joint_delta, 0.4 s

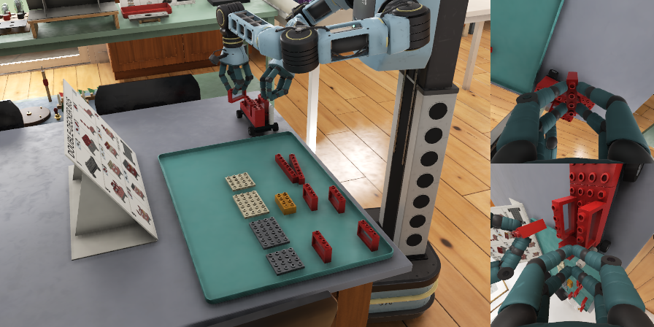R joints 40 46 -71 139 -158 67 66, 390 -14 873, 54 47 -70, -72 -16 -67, 0, tips 19 -4 131, 19 6 130, -19 4 131, -19 -6 131. L joints 81 8 -81 75 -99 97 15, 489 -16 905, -3 1 -100, 63 -78 -3, 9, tips 18 12 129, 19 -13 130, -19 -14 130, -19 11 130. Torso joints 653. Base. Camera 574 1417 1510, -6 -85 -52, -100 9 -3

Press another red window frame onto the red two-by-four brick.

R498501499497501496500501t500513493i500482490m500481489r500519489 L517395483393499489302491t500479490i500534478m500534479r500467478 B500500500
